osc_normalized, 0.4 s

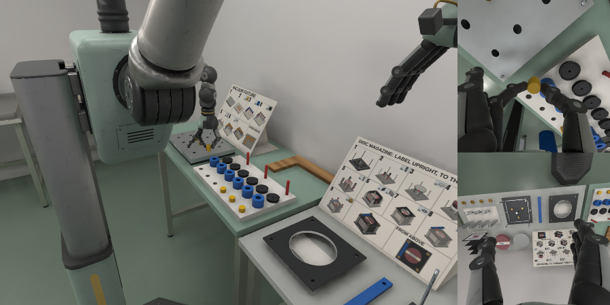R 402 -538 499, 0 0 -100, 0 100 0, 126, tips 0 -75 145, 23 74 147, 0 74 147, -23 74 147. L 434 323 81, -1 0 -100, 71 -70 -1, 18, tips 0 19 144, 23 -86 142, 0 -17 146, -23 -88 141. Base. Camera -68 -729 622, 45 77 -45, 87 -50 1

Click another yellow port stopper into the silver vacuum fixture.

[0.000, 0.003, 0.001, 0.000, 0.000, 0.000, -1.00, 0.000, 0.000, 0.000, 0.000, 0.000, 0.000, 0.000, 0.000, 0.000, 0.000, 0.000, 0.000, 0.167, 0.443, -0.082, 0.000, 0.000, 0.000, 0.94, 0.000, 0.000, 0.000, 0.000, -0.010, -0.008, 0.000, 0.000, 0.000, 0.000, 0.000, 0.000, 0.000, 0.000, 0.000]
